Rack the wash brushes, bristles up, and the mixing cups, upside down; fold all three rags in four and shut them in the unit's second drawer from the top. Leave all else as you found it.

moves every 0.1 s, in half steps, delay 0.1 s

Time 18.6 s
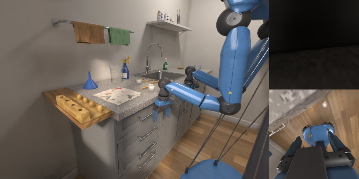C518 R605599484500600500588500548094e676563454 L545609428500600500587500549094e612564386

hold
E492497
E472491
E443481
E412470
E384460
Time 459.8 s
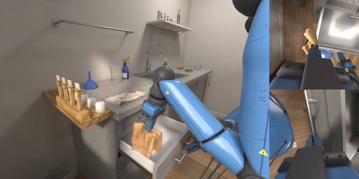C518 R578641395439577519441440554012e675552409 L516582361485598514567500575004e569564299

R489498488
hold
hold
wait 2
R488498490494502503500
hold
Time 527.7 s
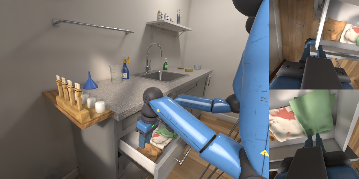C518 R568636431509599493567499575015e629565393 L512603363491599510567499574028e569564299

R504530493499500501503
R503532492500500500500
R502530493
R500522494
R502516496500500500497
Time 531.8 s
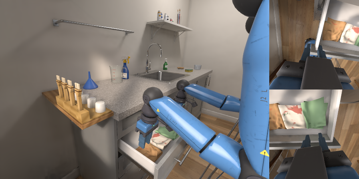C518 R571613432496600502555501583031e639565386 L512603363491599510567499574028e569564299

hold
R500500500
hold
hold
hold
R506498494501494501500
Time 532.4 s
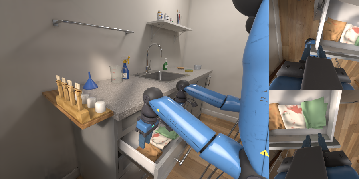C518 R571613431496600503555500583028e639565386 L512603363491599510567499574028e569564299

R513498488506488503500
R522500479508480503500
R529500472511472503500
R532500470513468505500
R530500471513468505500
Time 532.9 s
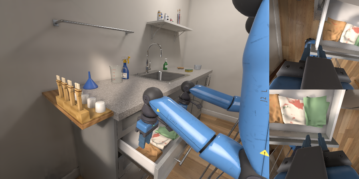C518 R576613426492599509539495592028e651562380 L512603363491599510567499574028e569564299

R530502471513470505500
R532502470513470505500
R532500470513468505500
R533500471513468505500
R532500473513468505500
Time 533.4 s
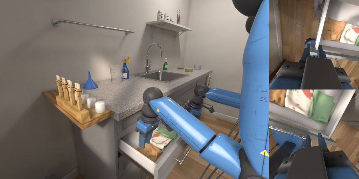C518 R584613419485597517514485598028e665557375 L512603363491599510567499574028e569564299

R530500471513470505500
R525502471513470505500
R521508472513468505500
R511516473511470506500
R502522473513470507500
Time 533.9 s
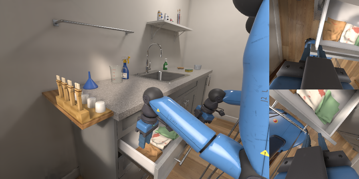C518 R592614411475594522485473595028e683548376 L513603363491599510567499574028e569564299

R495526474514470509500
R488530476512470510500
R485532476511470512500
R484532474511470512500
R484532474512470510500
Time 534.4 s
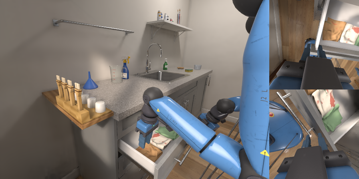C518 R590622403458588524460459582028e689544399 L513603363491599510567499574028e569564299

R482532475512470510500
R482532475512472510500
R485530476511472509500
R485530478510474507500
R483530483507480507500
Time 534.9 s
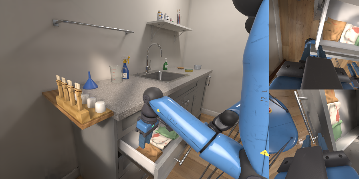C518 R586630397445581520445447565028e683546414 L513603363491599510567499574028e569564299

R483528488506486506500
R485526495504492504500
R482526501501496501500
R480524505
R484516504
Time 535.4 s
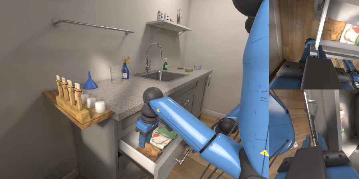C518 R580639395439578517441441555028e678550409 L513603363491599510567499574028e569564299

R490510504
R494506503500498500500
hold
hold
R500498500500500500472
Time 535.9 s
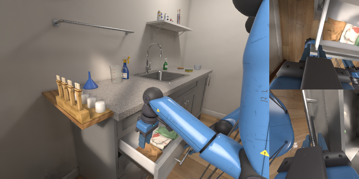C518 R578641396439578517440441555028e678551405 L513603363491599510567499574028e569564299

hold
R500500500
hold
hold
R499494501501500501500
hold
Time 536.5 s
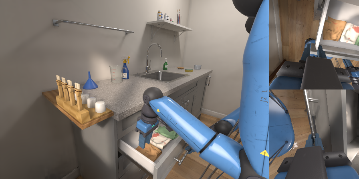C518 R578642396440578517440442555012e677551405 L513603363491599510567499574028e569564299

hold
R494494506
R488496511
R478496518503500503500
R471494525506500506500
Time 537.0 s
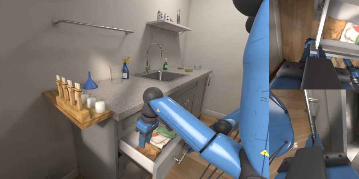C518 R577642397439578517440442555012e678552400 L513603363491599510567499574028e569564299

R467494529
R465494530506500506500
R464494532506500506500
R462494533506500506500
R464494532507500507500
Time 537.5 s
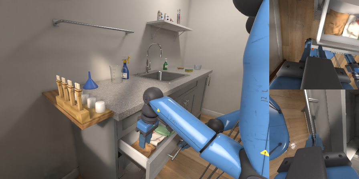C518 R570642403437576518441439553012e674554389 L513603363491599510567499574028e569564299

R464494532507500507500
R467494532506500506500
R467494532506500506500
R467494529506500506500
R467494529506500506500
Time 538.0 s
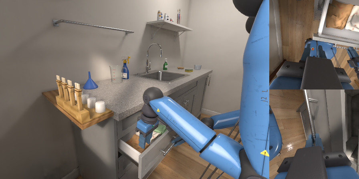C518 R562642411435573521444435551012e667558383 L513603363491599510567499574028e569564299

R465494530506500506500
R467494532506500506500
R468494530506500506500
R470494529
R470494529504500504500
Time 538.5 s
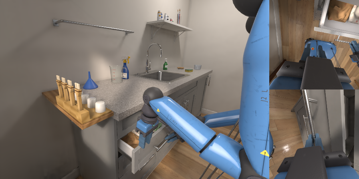C518 R553642418432570523446431549012e658561381 L513603363491599510567499574028e569564299

R468494527506500506500
R468492527506500506500
R468492527506500506500
R468492527506500506500
R468494527506500506500
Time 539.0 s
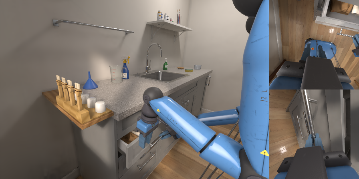C518 R544642426430567525449428547012e649563383 L513603363491599510567499574028e569564299

R468492527506500506500
R470490526504500504500
R470490526504500504500
R470490526506500506500
R475490521506500506500
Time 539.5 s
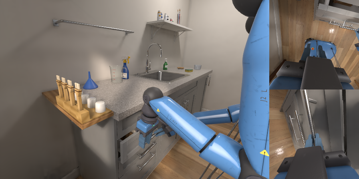C518 R536641434428564527451425545012e640565386 L513603363491599509567499574028e569564299

R483492514
R490492507
hold
hold
hold
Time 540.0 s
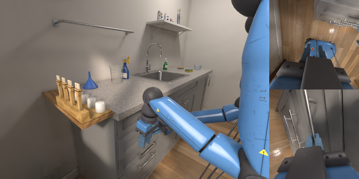C518 R533641437427562528452424544012e638565388 L512603363491599509567499574028e569564299

hold
R502492496
R500492497
R497492500501500501500
R496492501
R497492500
R497492500
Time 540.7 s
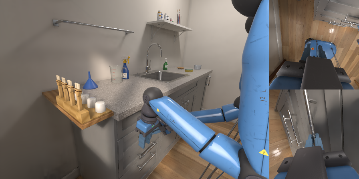C518 R532641438427562528452424544012e637565388 L512603363491599509567499574028e569564299

R499494499
R499494499
R497494500
R494494503
R494494503
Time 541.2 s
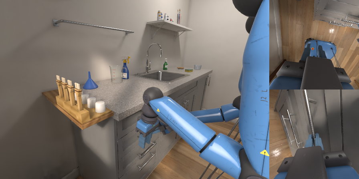C518 R531641438427562529452424544012e636565389 L513603363491599510567499574028e569564299

R493494504
R491492505
R500500500500500500500
hold
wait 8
R500500500500500500515
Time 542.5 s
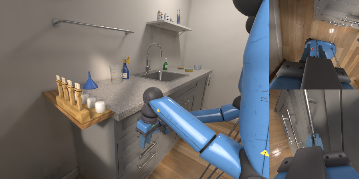C518 R531641438427562528452424544012e636565389 L513603363491599510567499574028e569564299

hold
hold
hold
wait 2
R506502497 L500500500500500500504
R510498496
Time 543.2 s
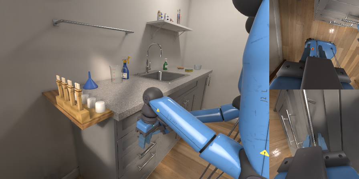C518 R531641438427562528452424544027e636565389 L512603363491599510567499574028e569564299

R514490495 L500498500500500500514
R521482491
R529476489500500500504 L500500500500500500523
R534474487500502497500
R539470485500502497516 L501500499500500500510
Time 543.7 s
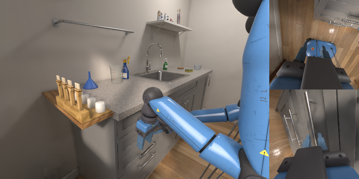C518 R537637436427562529452424544027e643564384 L512603363491599509567499574051e569564299

R546464487499502496500
R554462490499504493527 L500498500500500500510
R561460489500506492500
R564460489500506492516 L500498500500500500510
R564458489497506491500
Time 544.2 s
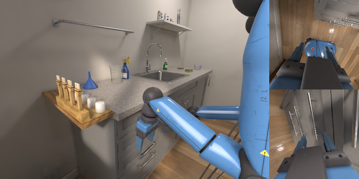C518 R552627433432567531449427546065e657560375 L512603363491599509567499574078e569564299

R564456489497506491515 L500500500500500500510
R564454489499504490500
R561456492500504492507 L500500500500500500504
R547468494500504494500
R531480495500504494500
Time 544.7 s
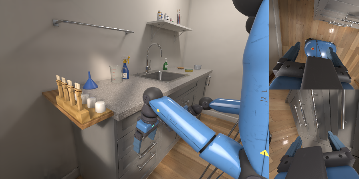C518 R568615431439572533446432549094e666554365 L513603363491599509567499574094e569564299

R516490499500502497500
hold
hold
hold
hold
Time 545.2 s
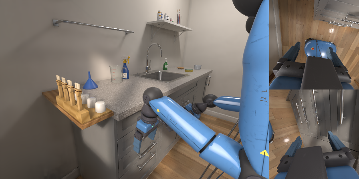C518 R572613430441574534445433550094e668552362 L513603363491599509567499574094e569564299

hold
hold
hold
hold
hold
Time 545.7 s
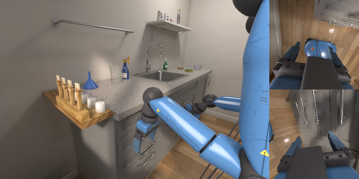C518 R572613430441574534445433550094e668552362 L513603363491599509567499574094e569564299

hold
hold
hold
hold
hold
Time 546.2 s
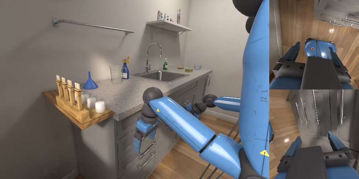C518 R572613430441574534445433550094e668552362 L513603363491599509567499574094e569564299

done
